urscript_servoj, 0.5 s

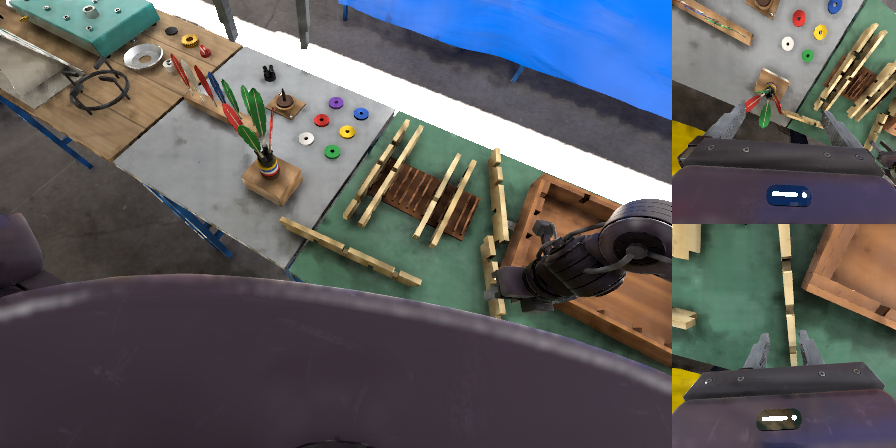R joints 56 84 -83 132 -72 -20 130, 283 -303 69, 0 0 -100, 8 -100 0, 42. L joints 131 22 -127 75 -84 40 132, 564 196 365, 0 0 -100, 0 -100 0, 110. Torso joints 812. Base. Camera 116 9 655, 42 7 -91, 17 -99 0
servoj([0.9747, 1.4614, -1.4436, 2.3078, -1.2530, -0.3519, 2.2727]) # right
rq_move(159) # right
servoj([2.2828, 0.3903, -2.2104, 1.3006, -1.4614, 0.7059, 2.3049]) # left
rq_move(0) # left
set_torso([0.812])
set_base([0.000, 0.000, 0.0000])

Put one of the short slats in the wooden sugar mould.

servoj([0.9095, 1.4291, -1.4819, 2.1946, -1.1417, -0.3974, 2.1545]) # right
rq_move(171) # right
set_base([0.000, 0.000, -0.0004])
